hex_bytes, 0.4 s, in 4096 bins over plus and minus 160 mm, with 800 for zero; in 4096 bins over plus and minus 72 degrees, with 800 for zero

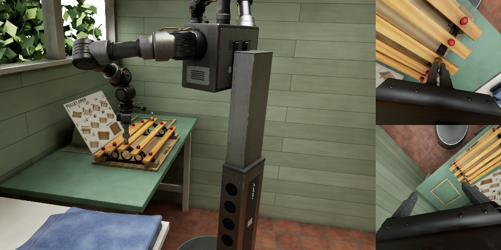R 50 79 1901, 0 100 0, -62 0 -79, 110. L -281 499 1406, 0 100 0, 17 0 -99, 8. Base. Camera 642, 1 30 96, 100 -3 0

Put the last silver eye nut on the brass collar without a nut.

8008008008008008000008008008008008008009ED800800800
